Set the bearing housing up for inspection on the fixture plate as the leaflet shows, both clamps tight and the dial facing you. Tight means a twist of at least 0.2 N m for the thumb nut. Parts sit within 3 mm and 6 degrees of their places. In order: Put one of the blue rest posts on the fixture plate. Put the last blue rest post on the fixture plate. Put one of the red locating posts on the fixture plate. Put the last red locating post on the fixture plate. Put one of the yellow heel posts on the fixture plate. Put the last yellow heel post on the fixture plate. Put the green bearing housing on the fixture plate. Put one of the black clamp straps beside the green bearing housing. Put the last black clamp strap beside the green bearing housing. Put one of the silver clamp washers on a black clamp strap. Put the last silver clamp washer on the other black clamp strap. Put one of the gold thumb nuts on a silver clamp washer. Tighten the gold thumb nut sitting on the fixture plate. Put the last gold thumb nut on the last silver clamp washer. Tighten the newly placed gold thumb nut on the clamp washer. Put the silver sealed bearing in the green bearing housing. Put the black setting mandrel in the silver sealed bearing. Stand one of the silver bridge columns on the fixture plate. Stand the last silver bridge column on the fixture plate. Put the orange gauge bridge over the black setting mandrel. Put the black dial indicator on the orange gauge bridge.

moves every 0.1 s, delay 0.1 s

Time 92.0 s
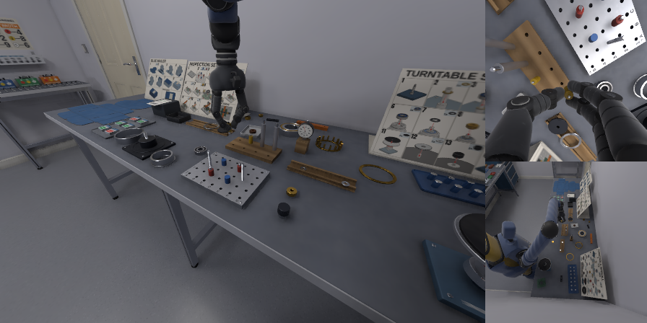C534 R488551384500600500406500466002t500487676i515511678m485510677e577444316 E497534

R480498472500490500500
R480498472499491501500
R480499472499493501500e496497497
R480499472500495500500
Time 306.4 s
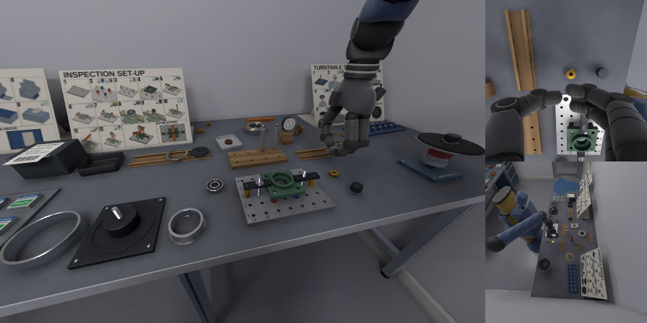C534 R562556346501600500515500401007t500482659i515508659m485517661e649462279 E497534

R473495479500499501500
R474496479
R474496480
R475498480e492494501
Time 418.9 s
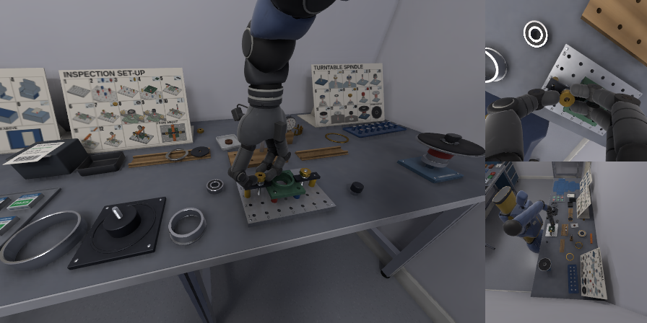C534 R509563324500600500578500562015t500479659i515515660m485518660e617450302 E497534

R499500500500532500500
R499500500500533500500
R499500500500533500500i500499500m500495497
R499500500500533500500
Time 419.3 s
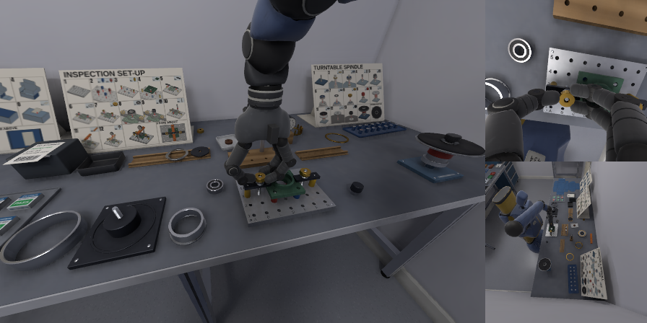C534 R509563324500600501597500525015t500479659i515515660m485518660e617452304 E497534

R499500501500534500500
R499500501500534500500
R499499501500533500500
R500499500500533500500
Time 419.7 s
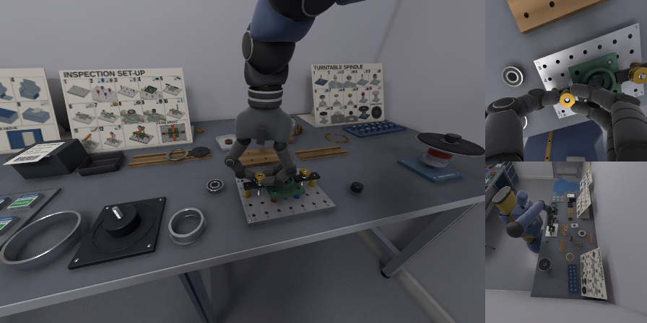C534 R509563324500600501597500476015t500479659i515515660m485518660e617454307 E497534

R500500500500533500500
R500500501500533500500
R500499501500533500500
R500499500500534500500
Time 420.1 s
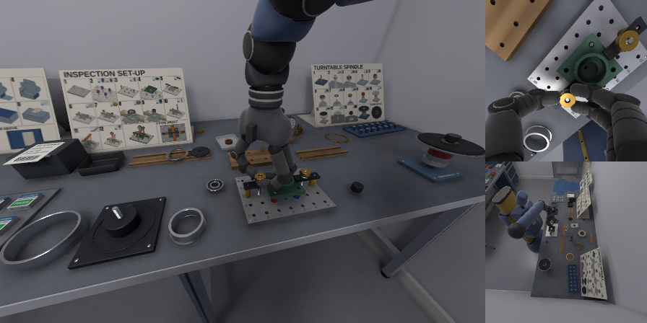C534 R509563325500600501579500438015t500480658i515515660m485519659e618456309 E497534

R500500500500534500500
R500500500500533500500
R500499500500533500500
R500499500500533500500
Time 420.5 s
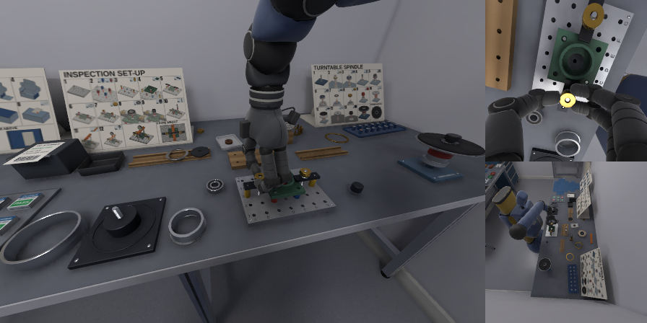C534 R510563325500600501535500406015t500480658i515516661m485519660e619458311 E497534

R500500500500533500500
R500500500500533500500
R500499500500534500500
R500500500500534500500i500497499
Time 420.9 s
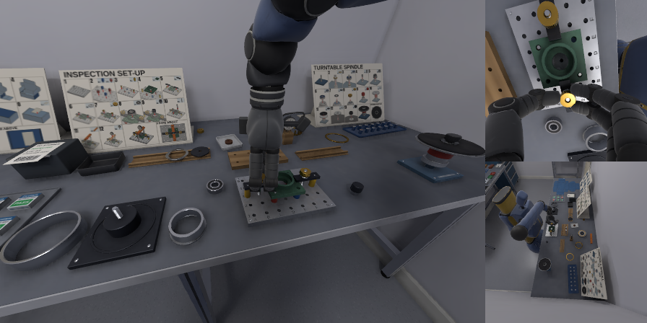C534 R510563324500600500487500401015t500480658i515516661m485519660e619459313 E497534

R500500500500533500500
R499499500500533500500
R499500500500533500500
R499500500500534500500
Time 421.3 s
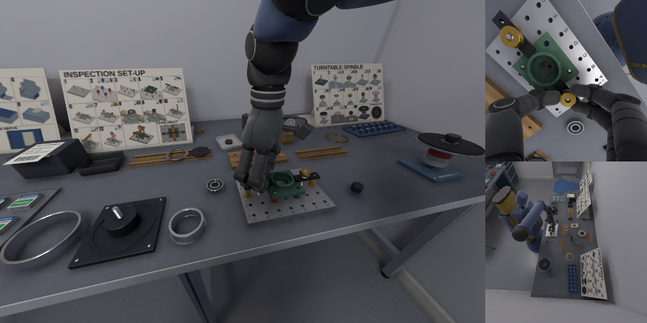C534 R510563324500600500442500419015t500480658i515516661m485519660e620461315 E497534

R499499500500534500500
R499499500500533500500
R499500500500533500500
R499500500500533500500
